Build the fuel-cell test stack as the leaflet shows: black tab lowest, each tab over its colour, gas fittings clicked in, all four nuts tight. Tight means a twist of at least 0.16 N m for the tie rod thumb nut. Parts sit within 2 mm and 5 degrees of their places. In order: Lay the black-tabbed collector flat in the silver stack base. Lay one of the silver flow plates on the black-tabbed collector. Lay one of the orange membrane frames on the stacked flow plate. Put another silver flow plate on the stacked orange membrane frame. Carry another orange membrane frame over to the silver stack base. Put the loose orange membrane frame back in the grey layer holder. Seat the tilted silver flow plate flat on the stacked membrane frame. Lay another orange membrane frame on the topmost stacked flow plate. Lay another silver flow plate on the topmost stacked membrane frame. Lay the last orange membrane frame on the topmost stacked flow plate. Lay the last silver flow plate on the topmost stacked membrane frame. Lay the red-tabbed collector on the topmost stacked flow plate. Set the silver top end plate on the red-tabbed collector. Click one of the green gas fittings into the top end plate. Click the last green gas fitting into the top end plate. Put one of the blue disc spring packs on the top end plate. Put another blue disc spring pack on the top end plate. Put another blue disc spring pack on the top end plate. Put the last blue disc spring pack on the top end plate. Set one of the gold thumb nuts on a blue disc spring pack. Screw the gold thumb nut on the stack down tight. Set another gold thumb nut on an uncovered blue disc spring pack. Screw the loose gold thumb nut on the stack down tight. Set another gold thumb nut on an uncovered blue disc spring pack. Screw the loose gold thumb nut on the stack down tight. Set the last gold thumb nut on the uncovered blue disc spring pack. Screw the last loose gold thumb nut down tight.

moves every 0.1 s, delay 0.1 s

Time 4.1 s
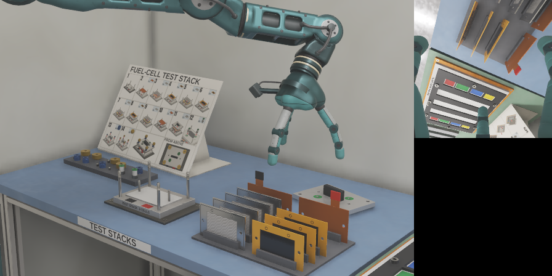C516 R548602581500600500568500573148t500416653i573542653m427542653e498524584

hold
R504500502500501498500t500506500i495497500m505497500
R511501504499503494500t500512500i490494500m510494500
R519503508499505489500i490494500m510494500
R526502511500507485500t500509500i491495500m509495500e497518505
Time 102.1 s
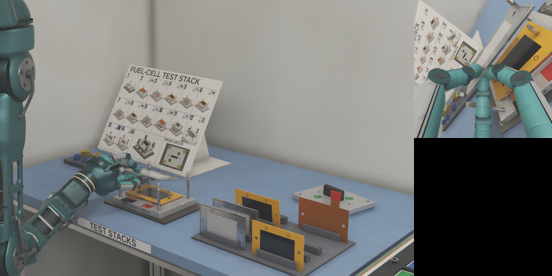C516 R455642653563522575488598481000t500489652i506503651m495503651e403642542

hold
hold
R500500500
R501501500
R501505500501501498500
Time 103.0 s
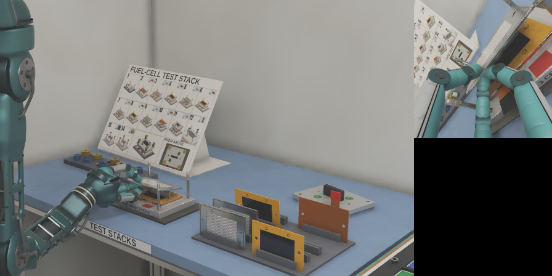C516 R456648653564518575491598484000t500489652i506503651m495503651e403643544

R500506499498500501500
R500504499
hold
hold
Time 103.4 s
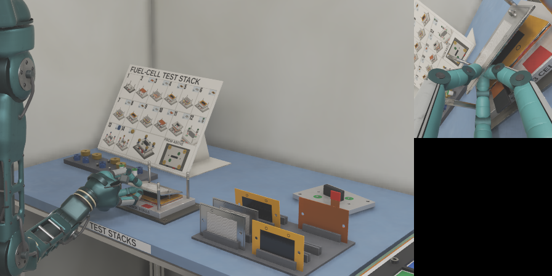C516 R456650653563520575490598482000t500489652i506503651m495503651e403643544

hold
Rt500513493i484491489m516491489
Rt500501500i499500500m501500500
Rt500499500i501500500m499500500
Rt500499500i501501500m499501500
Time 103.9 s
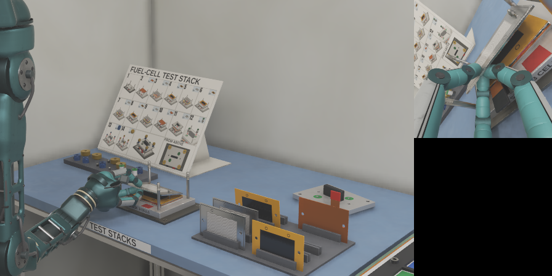C516 R455650653563520575490598482002t500487653i507504652m494504652e403643543

Rt500499499i501501499m499501499
Rt500498499i502501499m498501499
hold
hold
R498500498t500501500
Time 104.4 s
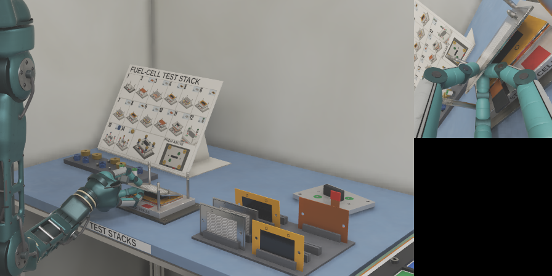C516 R456650653563520575490598482006t500485652i509505651m492504651e403643543

R494500494t500502500
R492498492t500498500i505503501m494503501
R492496492m494504501
R495489494500499500500t500496500i505503501
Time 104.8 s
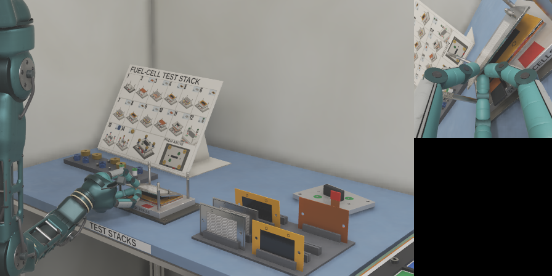C516 R454650651563520575490598482008t500486652i510506651m491505651e403642541

R500475499500498500500m496502501
R509466500498497500500t500499501
R518462498495495499500
R527468493491497499500
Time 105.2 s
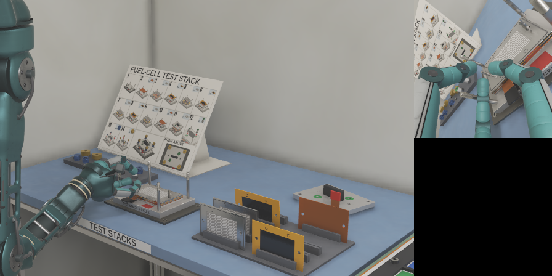C516 R454640649561521576491598480019t500482652i515509652m485509652e401641538

R536482486487500501500
R533491487488500501500
R522496491491501501500
R515499494494501501500
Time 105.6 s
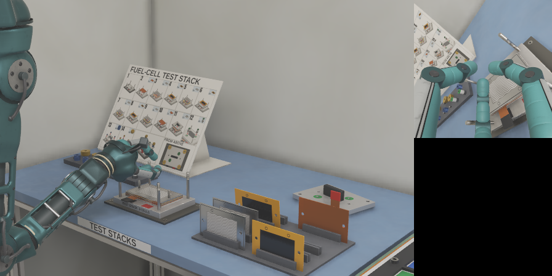C516 R468631645559534573491593464019t500482653i515509652m484509652e397642542

R512501495494502502500
R512500495494501502500
R513499494494501501500
R515499494493501502500
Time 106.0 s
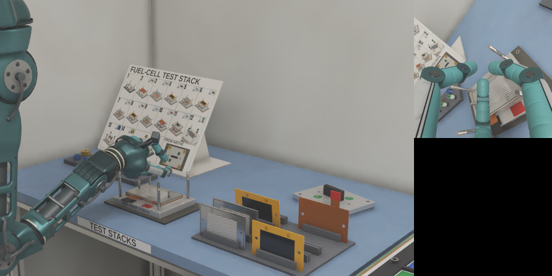C516 R474631642559542568489589455019t500482653i515509652m484509652e398643547

R522498492489500504500
R529498489484500505500
R531498487482501506500
R530499487482502508500
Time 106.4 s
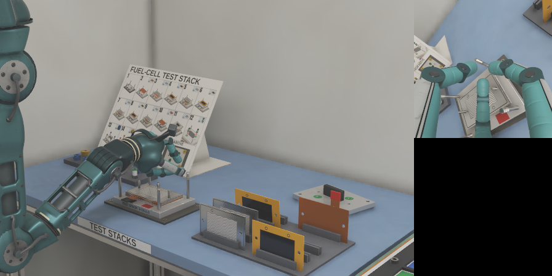C516 R483631639557555560485580442019t500482653i515509652m484509652e404643554

R529498488483502510500
R529498488484503511500
R529498488485504511500
R529498489486505512500
